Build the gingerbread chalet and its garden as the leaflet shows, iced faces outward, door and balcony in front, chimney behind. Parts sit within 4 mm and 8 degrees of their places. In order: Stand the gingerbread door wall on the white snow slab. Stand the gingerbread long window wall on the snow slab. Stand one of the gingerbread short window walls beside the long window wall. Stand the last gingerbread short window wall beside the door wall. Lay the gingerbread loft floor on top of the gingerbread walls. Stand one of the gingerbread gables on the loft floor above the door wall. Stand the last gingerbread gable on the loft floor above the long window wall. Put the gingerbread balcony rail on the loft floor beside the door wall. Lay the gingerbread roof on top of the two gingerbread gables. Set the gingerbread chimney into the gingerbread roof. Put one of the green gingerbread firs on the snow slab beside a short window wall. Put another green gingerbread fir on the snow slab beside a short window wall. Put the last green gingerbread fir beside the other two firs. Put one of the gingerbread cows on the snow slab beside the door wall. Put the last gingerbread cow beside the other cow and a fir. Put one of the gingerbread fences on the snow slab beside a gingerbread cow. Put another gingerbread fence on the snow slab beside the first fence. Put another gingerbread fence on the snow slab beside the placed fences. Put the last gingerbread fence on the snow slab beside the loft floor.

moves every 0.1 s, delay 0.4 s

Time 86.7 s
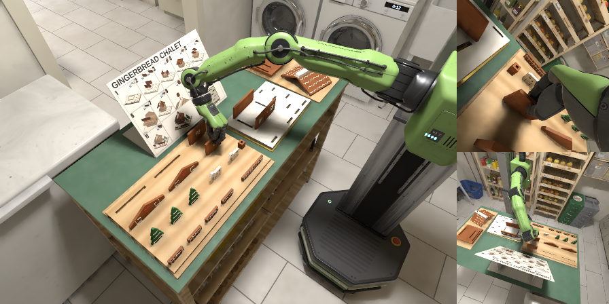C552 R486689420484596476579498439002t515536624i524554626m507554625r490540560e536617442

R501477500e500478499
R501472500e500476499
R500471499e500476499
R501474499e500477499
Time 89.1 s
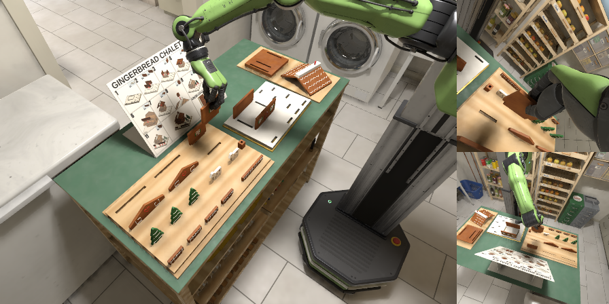C552 R486648420484596476579498439002t515536624i523553626m507554625r490542556e536576442

B460500500
B450500500
B443500500
B437500500
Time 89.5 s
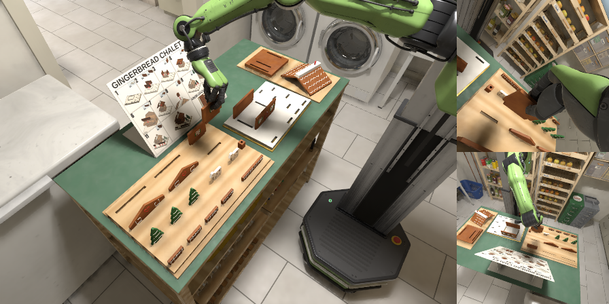C552 R487649422484596477579498439002t515537624i523554626m505554625r490543555e538576444

B435500500
B435500499
B437500499
B441500500
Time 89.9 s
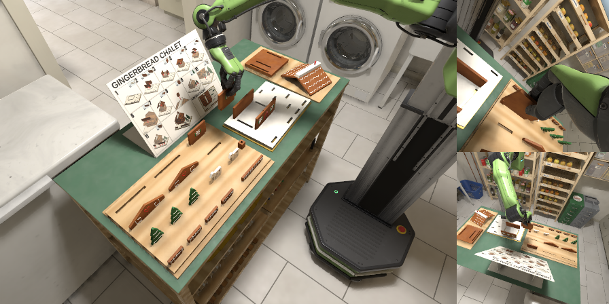C552 R501648438484596476579498439002t515537624i523554626m505554625r490543555e550576460

B447500500
B456500500
Rt503522491m500492496 B467500500
B479500500
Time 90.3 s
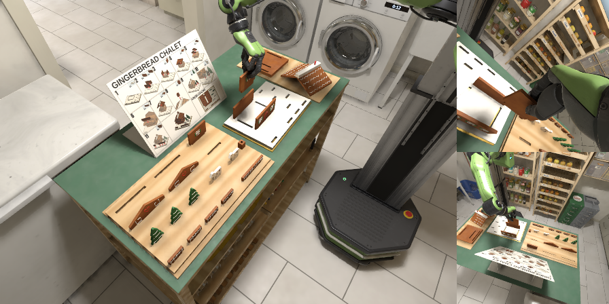C552 R518648461484596476579498439002t515537624i523554626m505554625r490543555e568576482

B490500500
hold
hold
hold
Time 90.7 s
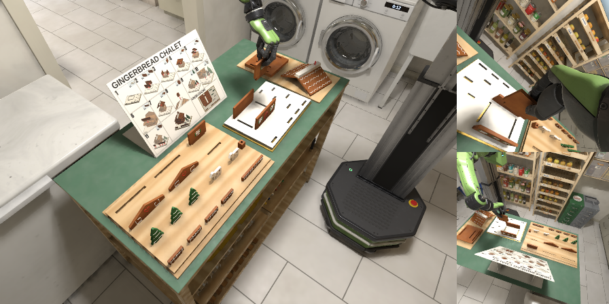C552 R531648476484596476579498439002t515537624i523554626m505554625r490543555e580576497

hold
hold
hold
hold
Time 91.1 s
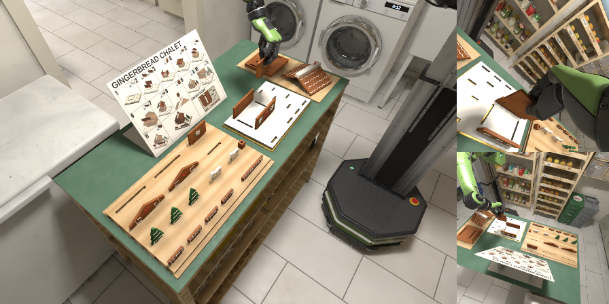C552 R532648477484596476579498439002t515537624i523554626m505554625r490543555e582576499

R499501498500502500500
R499501497500504500500
R499501497499506500500
R498502495499509500500
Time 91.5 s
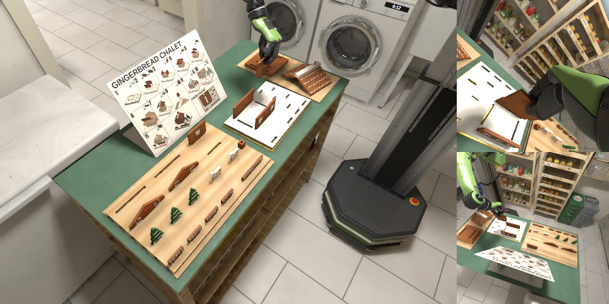C552 R532648477484596476579498439002t515537624i523554626m505554625r490543555e582576499

R497504493498511500500
R496505492498513500500
R496504491498514499500
R495504491499514499500
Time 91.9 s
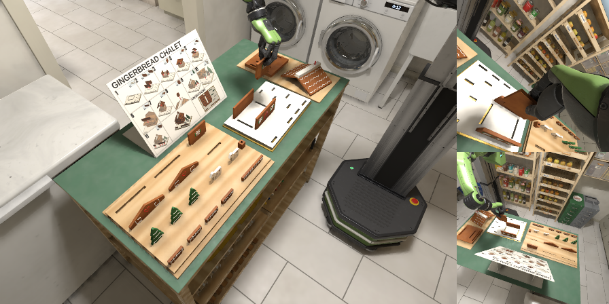C552 R531649476483596477576498435002t515537624i523554626m505554625r490543555e582575500

R495505490499513499500
R494504490499513500500
R493504491499514500500
R493504491498514500500
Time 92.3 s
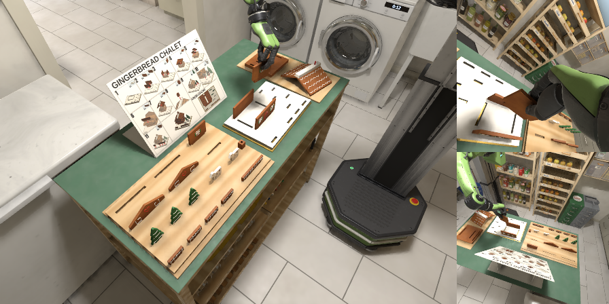C552 R530651473479595478562495422002t515537624i523554626m505554625r490543555e583575504

R493504491499514500500
R493504490499514500500
R493504490500514500500
R493504490500514500500
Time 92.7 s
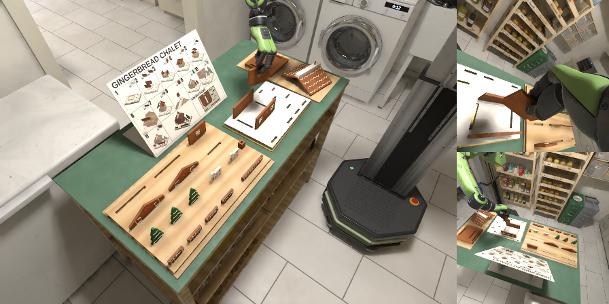C552 R527653468476595482545494411002t515537624i523554626m505554625r490543555e584575506

R492504490500514500500i497486494
R493504491500514500500
R493504492500513500500
R494504492500513500500
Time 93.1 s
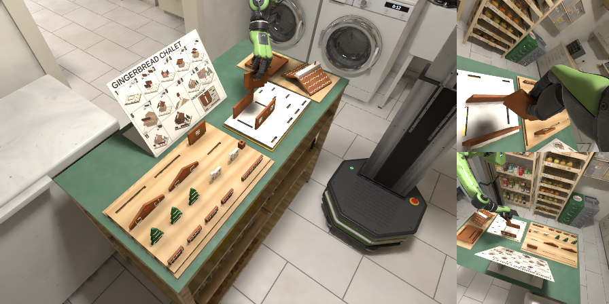C552 R524655464474595486526493404002t515537624i523554626m505554625r490543555e585575508

R494504491500514500500
R494504491500514500500
R494504491501514500500
R495504491501514500500
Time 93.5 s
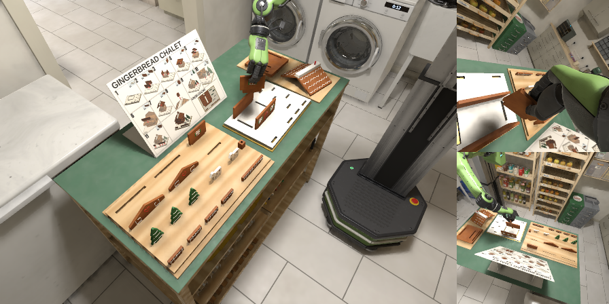C552 R521657460472596492506493400002t515537624i524553626m505554625r490543555e585575507

R496505492500513500500
R496505492500513500500
R497506492500514500500
R497506492500514500500
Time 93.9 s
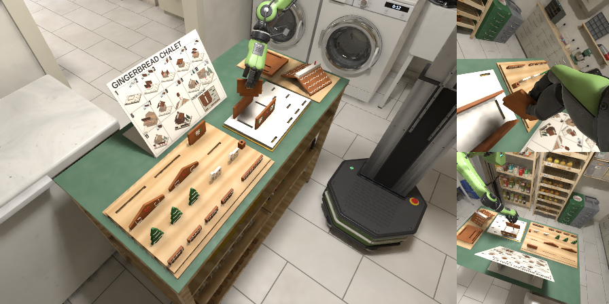C552 R518659456471596498485493401002t515537624i524553626m505554625r490543555e584573505

R497506492500513501500
R498507492500513501500
R499507493500512501500
R500506494500510501500
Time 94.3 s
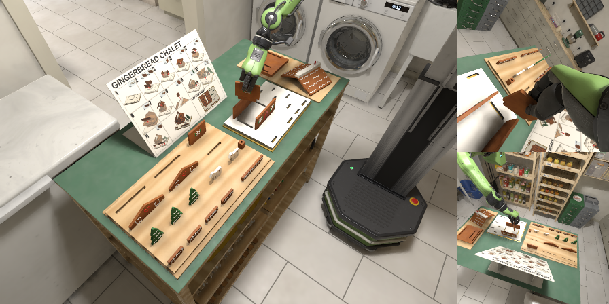C552 R516661452472596504465494407002t515537624i524553626m505554625r490543555e583572502

R500504495500507501500
R500503496500505501500
R500501498
hold
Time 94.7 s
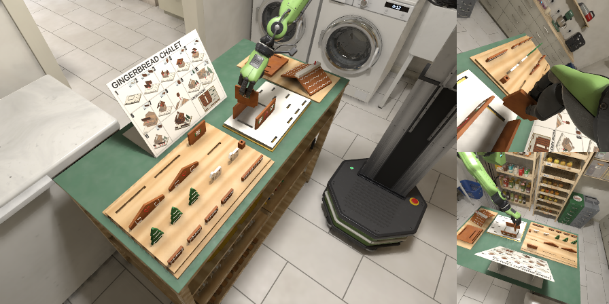C552 R515664449472596510448494415002t515537624i524553626m505554625r490543555e582570496

hold
hold
hold
hold
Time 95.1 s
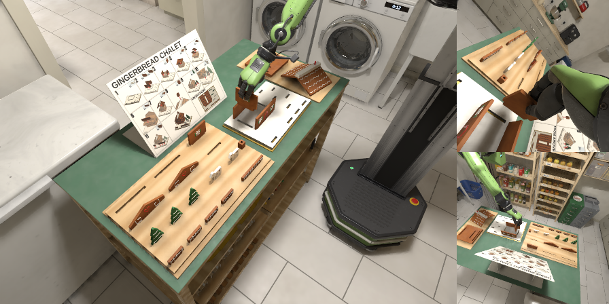C552 R515665447472595512441493420002t515537624i524553626m505554625r490543555e581570493

hold
R500501500
hold
R500501499
R500501499
R500502500
R500502500
R500503500
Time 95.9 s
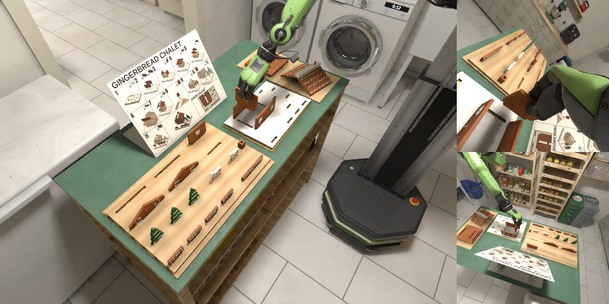C552 R515666448472595512441493419002t515537624i524553626m505554625r490543555e581570493

R500503500
R500503500
R501503499
R500503499
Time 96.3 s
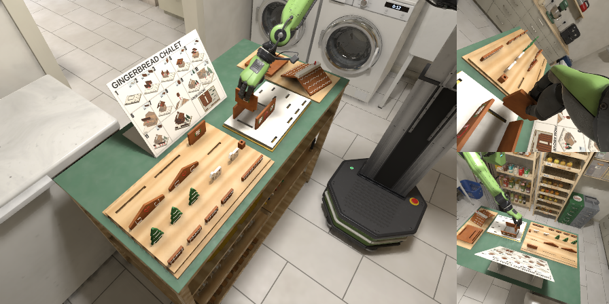C552 R515666447472595512441493419002t515537624i524553626m505554625r490543555e581571493

R500504500
R500504500e500504500
R500504500e500505501
R500504500e500505501
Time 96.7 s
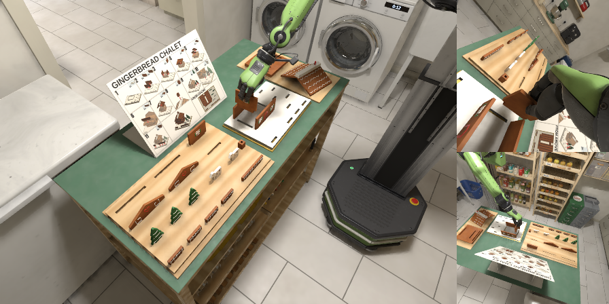C552 R515668447472595512441493419002t515537624i524553626m505554625r490543555e581572493

R500504500e500505500
R501505500e500505500
R501505500e500505500
R500505500e500505500
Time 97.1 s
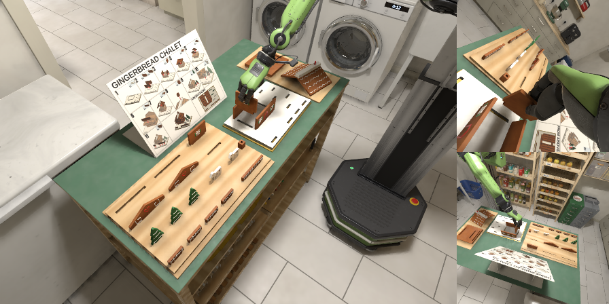C552 R515670447472595512441493419002t515537624i524553626m505554625r490543555e581574493

R500505500e500506500
R500505499e500505500
R500505499e500505500
R500505500e500505500
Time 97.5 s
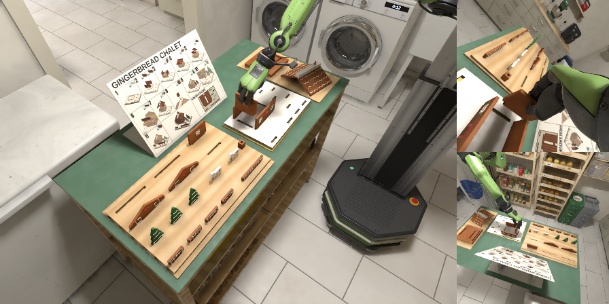C552 R515672447472595512441493419002t515537624i524553626m505554625r490543555e581576493

R500505500e500505500
R501505500e500505500
R501505500e500505500
R500505500e500506500
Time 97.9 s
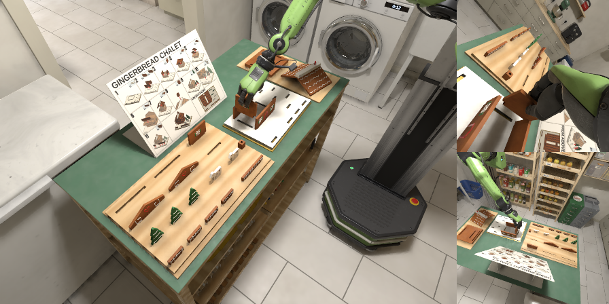C552 R515674447472595512441493419002t515537624i524553626m505554625r490543555e581578493

R500505500e500506500
R500505500e500506500
R500505499e500505500
R500505499e500505500
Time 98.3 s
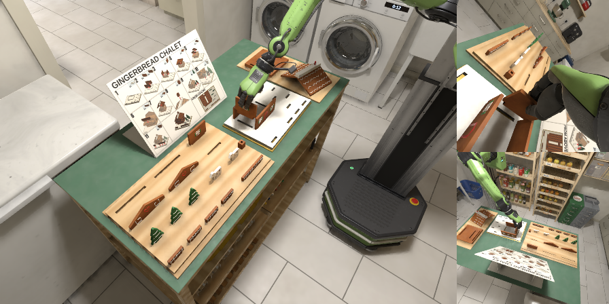C552 R515676447472595512441493419002t515537624i524553626m505554625r490543555e581581493

R500504500e500505500
R500504500t502522492i497485494m500492497e500504500
R501504500e500505500
R501505500e500505500
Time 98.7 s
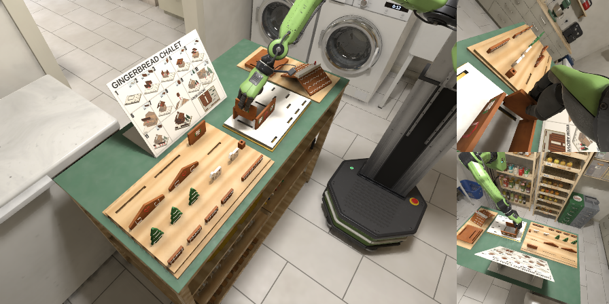C552 R515679447472595512441493419002t515537624i524553626m505554625r490543555e581583493

R500504500e500505500
R500504500e500504500
R500503500t504523491i495488495m500490495e500504500
R501503500e500504500
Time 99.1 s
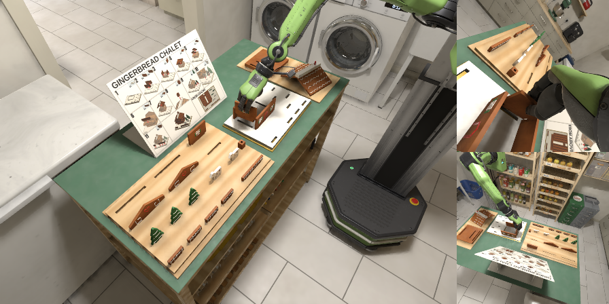C552 R515681447472595512441493419002t514536624i525552626m506555626r490543555e581585493

R500503500e500504500
R500503499e500503500
R500503499e500503499
Rt505523491e500502500
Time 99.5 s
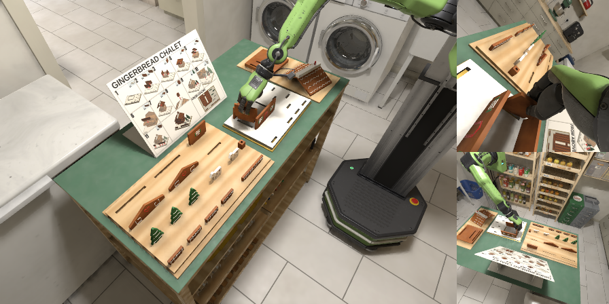C552 R515682447472595512441493419002t514536625i526551626m506555626r490543555e581587493

R500502500
hold
R500502500
hold
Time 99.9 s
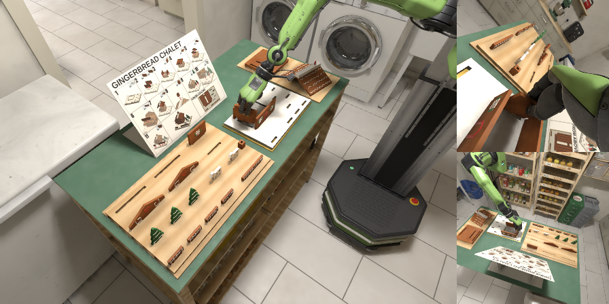C552 R515684447472595512441493419002t514536625i525551626m507555626r490543555e581588493

hold
R501500500
Rt506523491i495487494
hold
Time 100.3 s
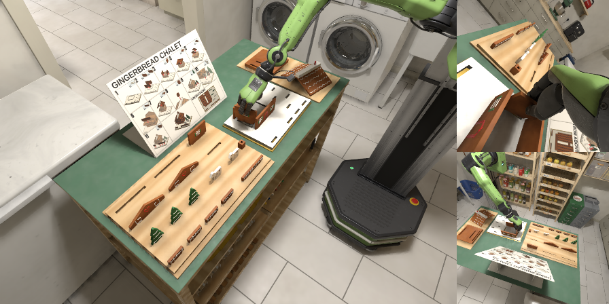C552 R515685447472595512441493419002t514536625i525551626m507555626r490543555e581589493

hold
Rt506527489i496484493m499488494r500500501
Rt507536482i494479490m498484491
Rt507537480i493479489m498483490
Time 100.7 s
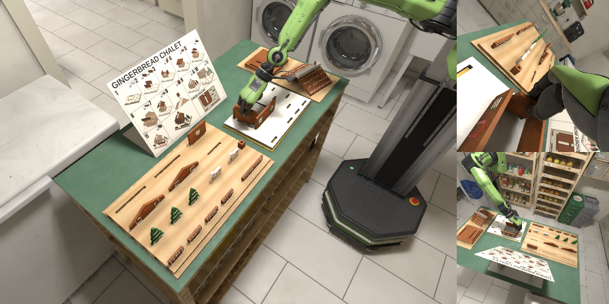C552 R515685447472595512441493419002t514536625i525552626m507555626r490543555e581589493

Rt507538480
hold
hold
hold
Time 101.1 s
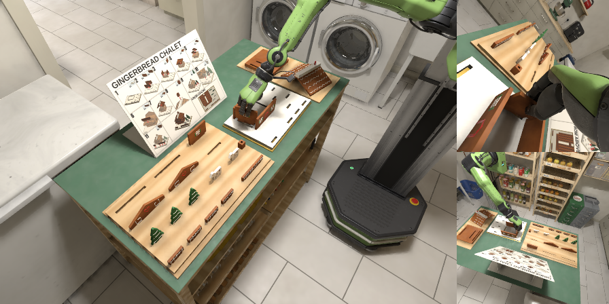C552 R515685447472595512441493419001t516536625i528550625m508555626r490543556e581589493

hold
hold
hold
hold
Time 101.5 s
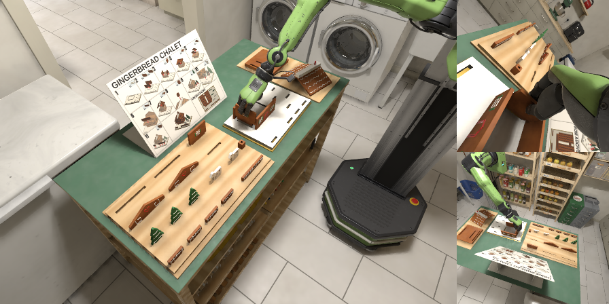C552 R515685447472595512441493419001t515537624i523553626m504554625r490543556e581589493

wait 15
Rt507536481i495477488
hold
hold
hold
hold
hold
hold
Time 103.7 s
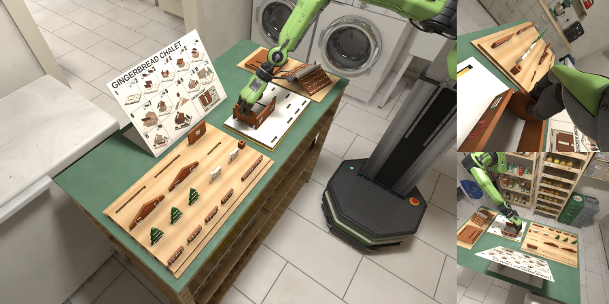C552 R515685447472595512441493419001t515537624i524553626m504554625r490543556e581589493

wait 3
Rt505530486i495481491m501487493r500500499
Rt504525490i496483493m501490495
Rt504521492i496485493m500492496
Rt503518493i498486494m498494497
Rt503516495i500488495m499495498
Rt503515495m500495498
Rt503514496i497490496m500495498
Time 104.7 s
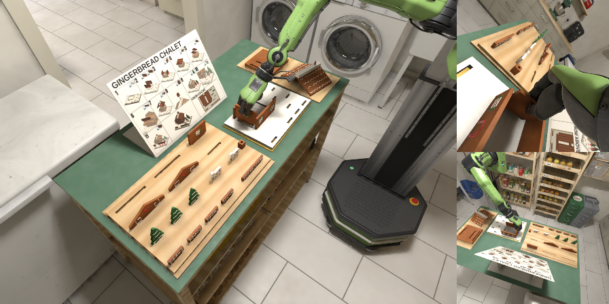C552 R515685447472595512441493419002t515537624i523553626m507554625r490543555e581589493

Rt503513496m500496498
Ri499491496
Rt503513496
Rt503512496i498491497
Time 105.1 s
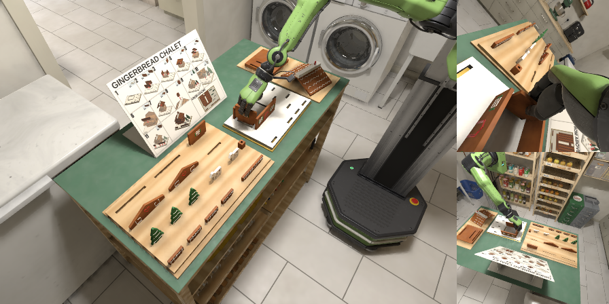C552 R515685447472595512441493419003t515536625i523553626m506555626r490543555e581589493

hold
hold
hold
hold
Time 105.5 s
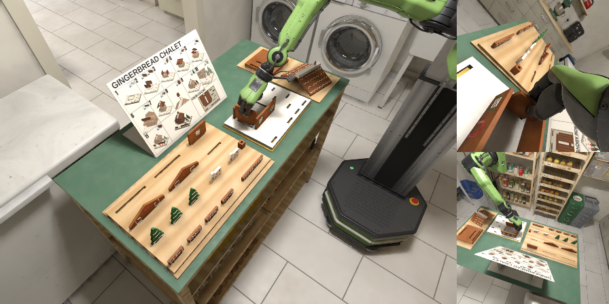C552 R515685447472595512441493419003t515535625i524552626m506555626r490543555e581589493

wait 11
R500500500500501500500
hold
R500500500499502501500
R500500499499503501500
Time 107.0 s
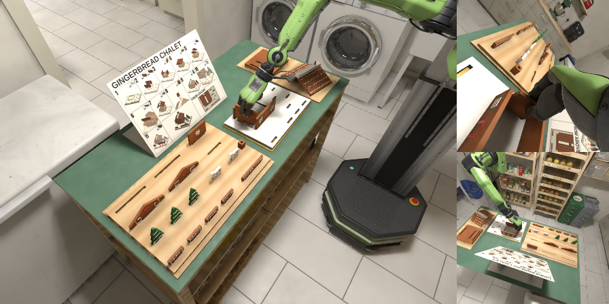C552 R515685447472595512441493419003t515535625i524552626m506555626r490543555e581589493

R500501499499503501500
R500501500499503502500
R501501500499503502500
R500500500499503501500
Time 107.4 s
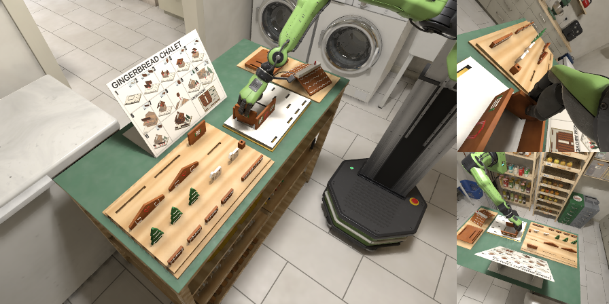C552 R515685447472595512439492421003t515535625i524552626m506555626r490543555e581589493

R500500499499503501500
R500500499
hold
hold
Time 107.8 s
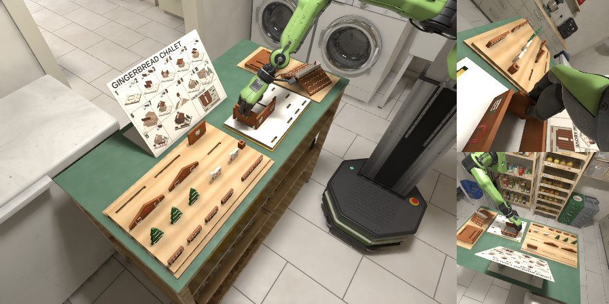C552 R515686447470595512436489424003t515535625i524552626m506555626r490543555e581590493

hold
R500501500
R500502500
R500502500i498492497
R500503500
R500503500
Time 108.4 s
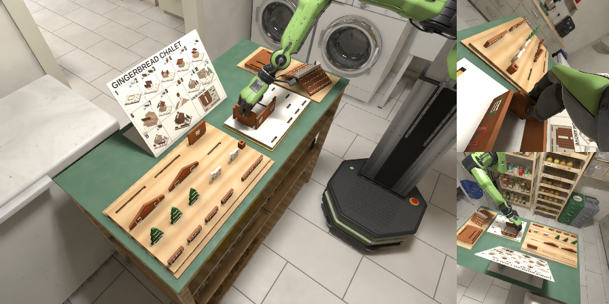C552 R515686447470595512434489425003t515535625i524552626m506555626r490543555e581590492

R500504500e500505501
R500504499e500505501
R500505499e500506500
R500504500e500504500
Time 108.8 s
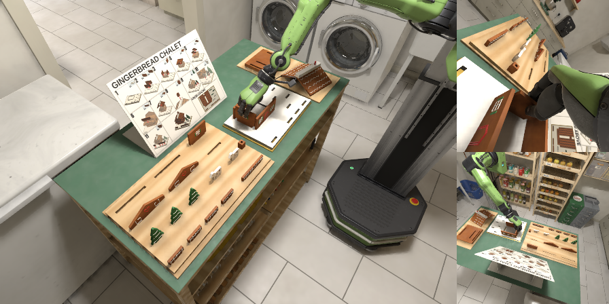C552 R515687447470595512434489425003t515535625i524552626m506555626r490543555e581591492

R501503500e500504500
R501502500e500503500
R500502500e500503500
hold
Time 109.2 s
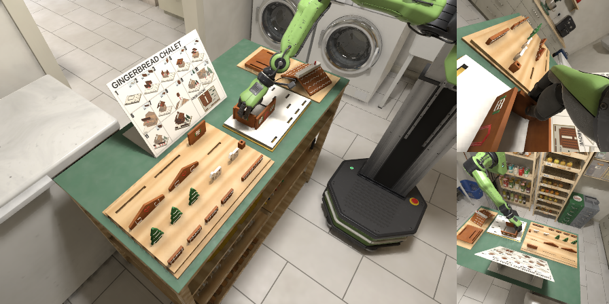C552 R514689447470595512435488425003t515535625i524552626m506555626r490543555e581593492

R500500500
hold
hold
hold
